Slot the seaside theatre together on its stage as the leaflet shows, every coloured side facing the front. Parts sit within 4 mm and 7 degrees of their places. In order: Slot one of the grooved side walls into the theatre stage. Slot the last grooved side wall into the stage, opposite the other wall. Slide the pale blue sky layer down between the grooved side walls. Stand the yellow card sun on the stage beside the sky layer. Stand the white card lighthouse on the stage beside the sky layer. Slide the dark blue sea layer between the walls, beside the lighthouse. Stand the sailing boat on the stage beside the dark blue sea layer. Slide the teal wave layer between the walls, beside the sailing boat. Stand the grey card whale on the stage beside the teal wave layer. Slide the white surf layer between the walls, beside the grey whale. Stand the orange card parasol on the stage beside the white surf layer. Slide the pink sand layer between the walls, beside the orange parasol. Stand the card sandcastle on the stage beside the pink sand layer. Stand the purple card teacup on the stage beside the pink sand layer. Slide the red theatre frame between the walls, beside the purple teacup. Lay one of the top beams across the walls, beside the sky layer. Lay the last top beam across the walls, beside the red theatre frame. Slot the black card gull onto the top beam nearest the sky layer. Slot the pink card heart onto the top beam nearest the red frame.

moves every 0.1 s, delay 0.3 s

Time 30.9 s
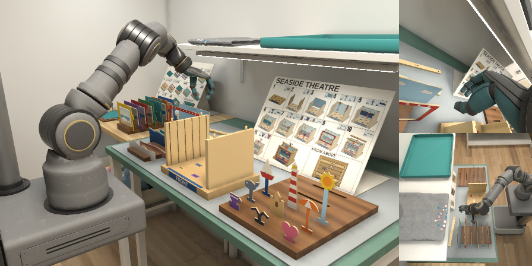C517 R500558550508600503599492513022t512522605i517557605m503557605e464507463

R485518539501478498500
R486518535501480498500
R488518528501483498500
R491517522501486498500
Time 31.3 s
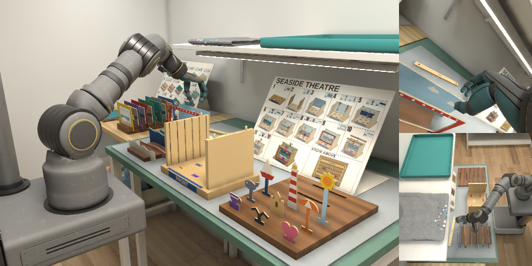C517 R495564566510599505591489539022t512522605i517557605m503557605e462515472

R495517513
R498515506
R500511501
R501505499500499500500
